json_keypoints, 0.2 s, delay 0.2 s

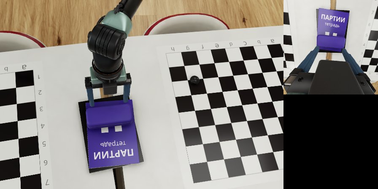R 494 -333 124, 10 -8 -99, -65 -76 0, 80. Camera 692 -553 870, -17 36 -92, 76 64 11
{"arm": {"points": [482.2, -323.7, 242.9, 526.1, -295.1, 123.9, 461.6, -371.5, 123.8]}}

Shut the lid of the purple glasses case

{"arm": {"points": [471.5, -315.0, 279.8, 515.2, -286.2, 160.8, 450.6, -362.6, 160.7]}}
